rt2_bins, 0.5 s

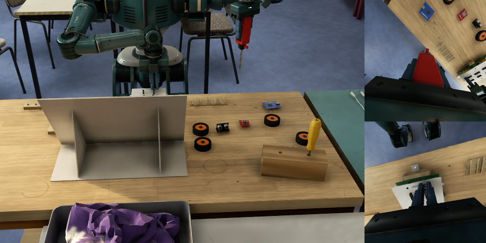R 342 34 81, 0 0 -100, -2 100 0, 8. L 275 376 264, 0 0 -100, 58 -81 0, 42. Base. Camera 1806 93 844, -84 3 -54, 3 100 0

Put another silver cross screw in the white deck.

0 127 128 128 128 128 128 202 128 128 128 128 128 128 181 128 128 128
